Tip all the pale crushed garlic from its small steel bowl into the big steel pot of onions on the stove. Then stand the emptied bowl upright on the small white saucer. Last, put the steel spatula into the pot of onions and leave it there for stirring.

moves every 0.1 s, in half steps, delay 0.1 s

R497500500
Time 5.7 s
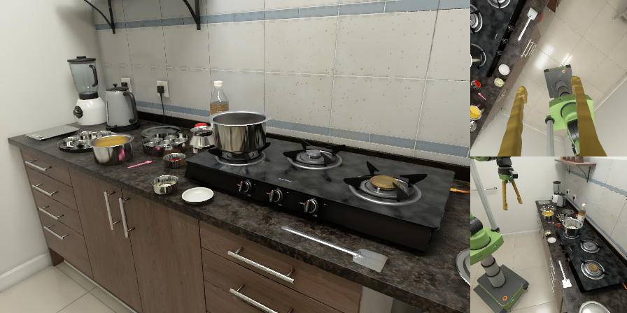C521 R474481371500600500514500401096e338417316

R492510515500502503500
R487530536500506506500
R481548558502510510500
R476560572505514512500
R473568578505516512500
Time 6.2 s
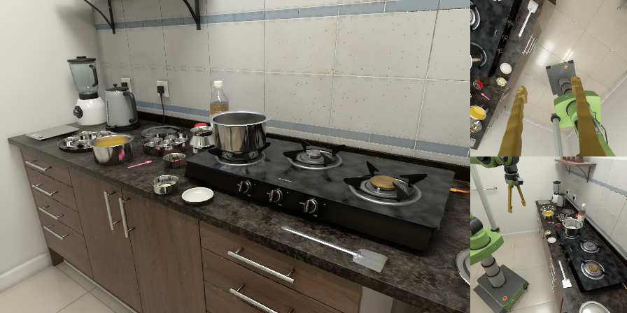C521 R472489381495600501509501400096e341417317

R472568582504514514500
R472568582505514515500
R474570584505516515500
R472568582505516515500
R472568582506516514500
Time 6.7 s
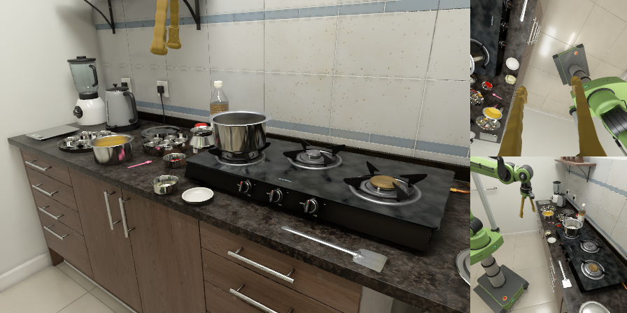C521 R465509403482598505494504400096e354415322

R475568582506516514500
R475568582505514515500
R475570582505514515500
R475570582506516514500
R474568581506516514500
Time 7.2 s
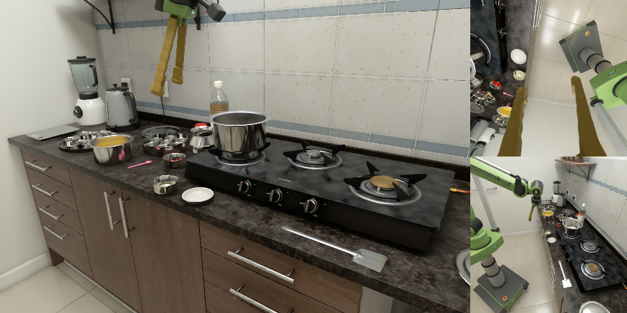C521 R458531428470594513478506403096e373415336

R475568582504516514500
R477568584504516514500
R477568584506516514500
R477568584506516514500
R475568582506516514500
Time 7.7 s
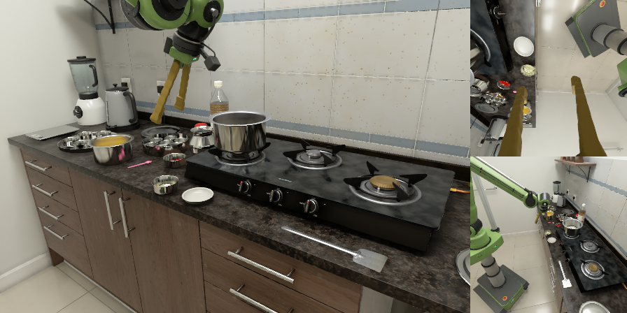C521 R453549449461590520464506407096e385419349

R474570584504514514500
R477570584504514514500
R476570581505516512500
R478572576505516512500
R476578569505514512500
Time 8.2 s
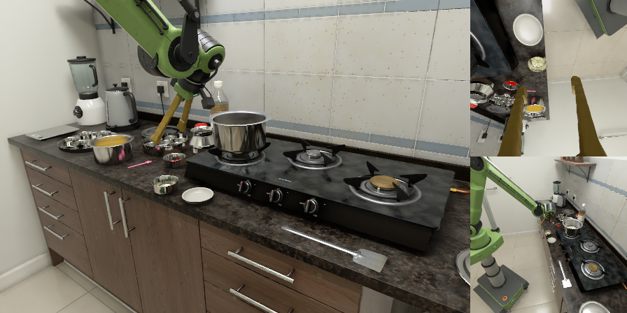C521 R446569471454584529451503413096e399428369

R477586562505514512500
R474588547503512511500
R477588535503510508500
R482578524503508505500
R487558512500504503500
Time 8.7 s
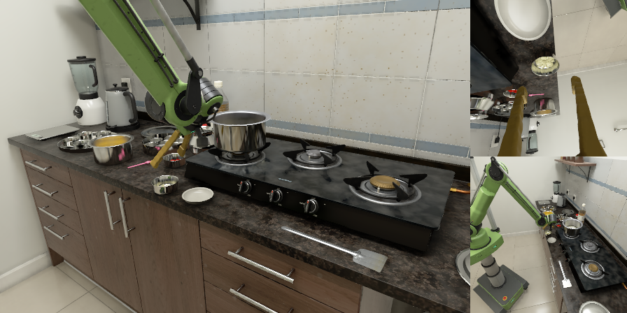C521 R440595486449577538441501419096e413445390

R490534505499502501500
hold
R497500500
hold
hold
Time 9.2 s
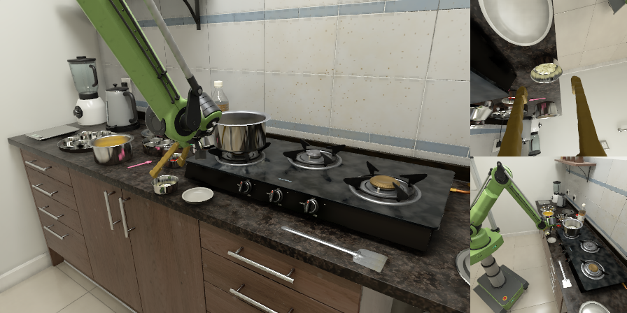C521 R439600486448577538440500420096e415448393

hold
hold
R496496499
hold
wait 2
R495518506
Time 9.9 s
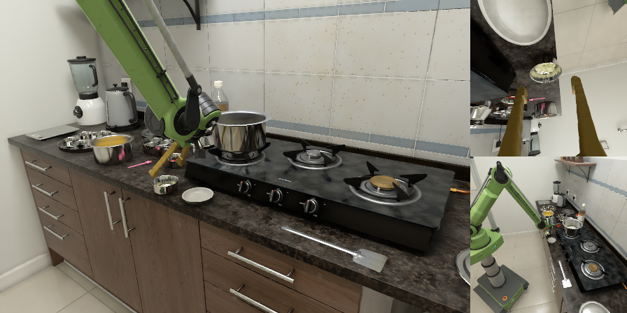C521 R438599486448577538440500420096e414448392

R492536512503500500500
R491540513
R491532508
R488524508
R489524509
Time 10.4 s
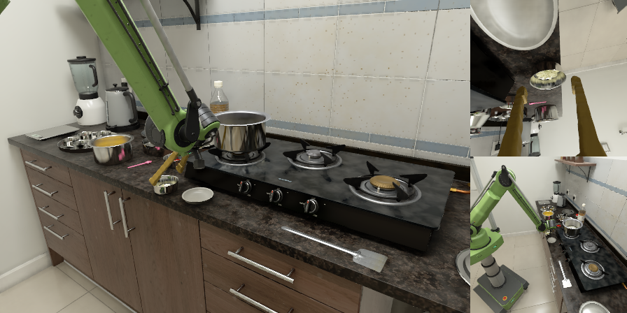C521 R437607488448576539440501420096e417453397

R488522508
R488520508
hold
R496502502
hold
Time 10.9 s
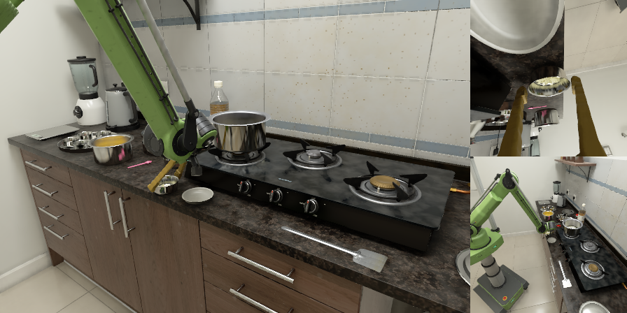C521 R435613491448576539440501420096e418457401

hold
R499498499500500500471
hold
hold
hold
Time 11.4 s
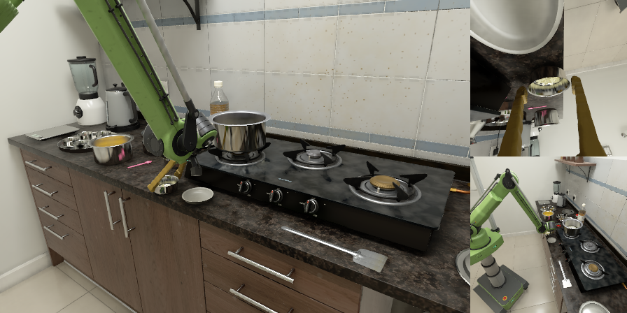C521 R435613490448576539440501420095e418457401

hold
hold
hold
hold
hold
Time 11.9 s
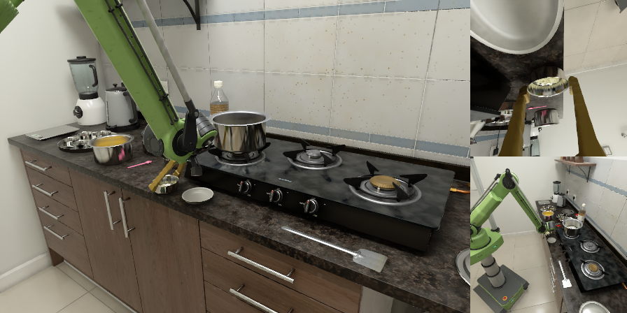C521 R435613490448576539440501420085e418457401

hold
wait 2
R497494500
R497474500
R499450501
R503434503
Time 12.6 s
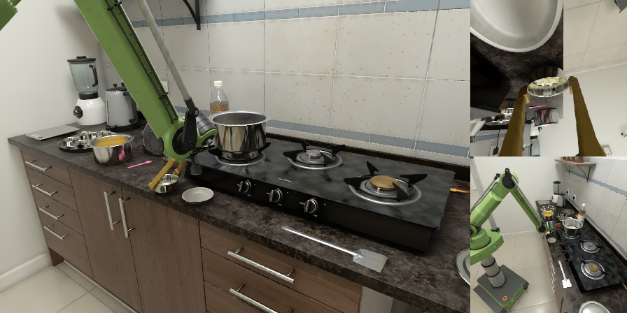C521 R434611490448576539440500420085e417455400

R509428505499500499500
R522420509
R532414515498502496500
R541414520498502496500
R544414523498500496500
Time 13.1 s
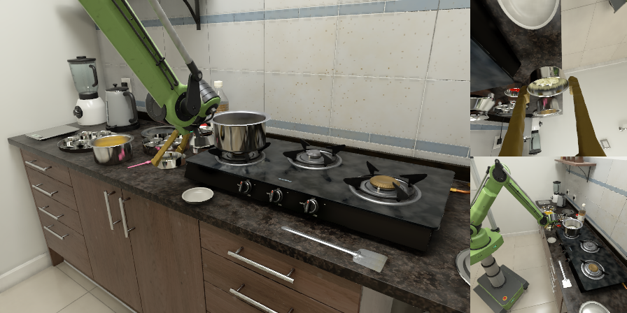C521 R440590493450578537440500420085e410444391

R547412523498500496500
R548412521498502496500
R550414523497502495500
R553420525495500493500
R561430530495500490500
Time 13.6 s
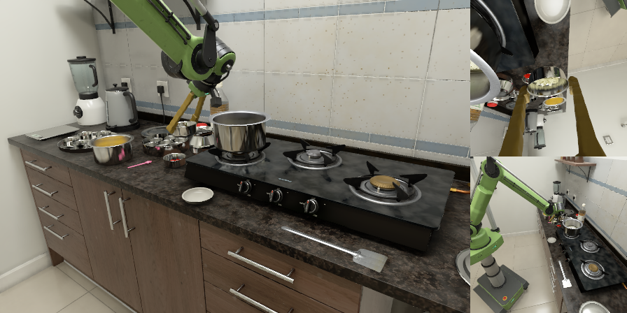C521 R453567498453581534440499420085e407438384

R571440534492502488500
R580458536489502485500
R585476540489500482500
R586490542489500479500
R583498539487502478500
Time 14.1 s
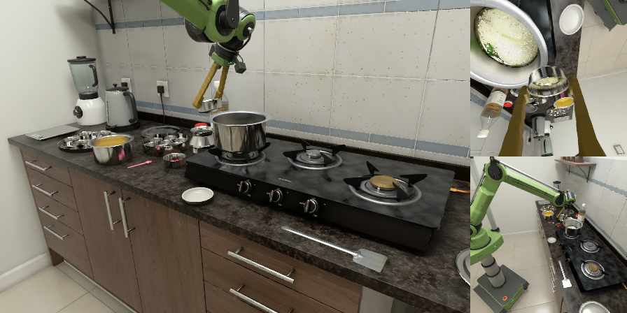C521 R474553508463589526440499420085e411443388

R567502530489502482500
R550504523492500488500
R523502513497500492500
R504500504
R497498500
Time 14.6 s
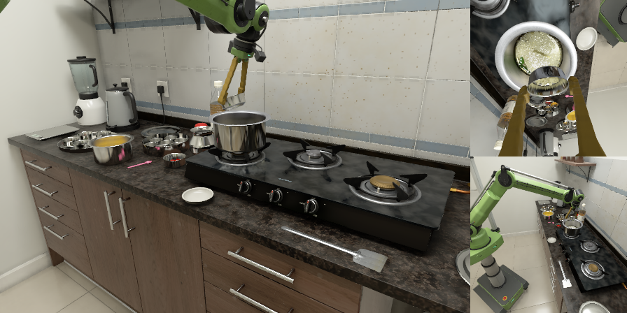C521 R491553515475595518440499420085e417452396

hold
hold
hold
hold
R497498500
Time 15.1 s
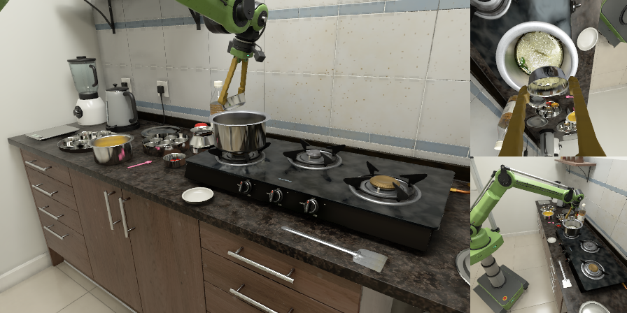C521 R491553515475595518440500420085e417452396

R499498499499500499500
R505498497492500491500
R514500496488500481500
R518500495483500474500
R521500492478500470500
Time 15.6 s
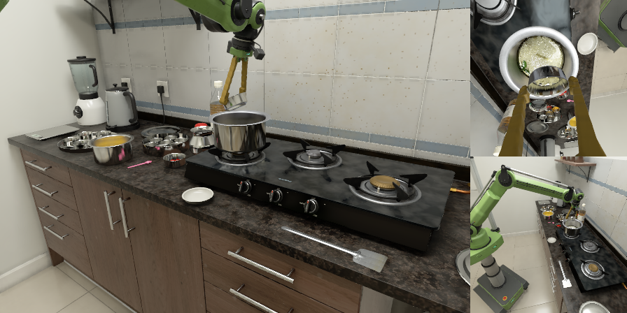C521 R493553514484598512440500420085e415452398

R522502493477500469500
R522502493475500467500
R522500493475500467500
R519498493478500467500
R515498495478500467500
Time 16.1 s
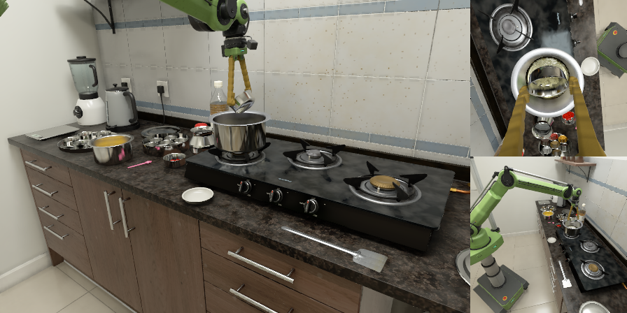C521 R499554512510599492440499420085e412454403

R511500497475500467500
R506502500475500467500
R501500501475500467500
R496498502477500469500
R495500503477500469500
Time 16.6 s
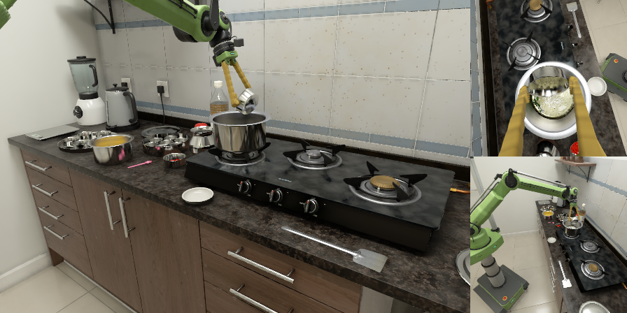C521 R502554512540587470440500420085e406460412

R492500503475500467500
R490498505475500467500
R489498506477500469500
R490498505478500470500
R490496505478500470500
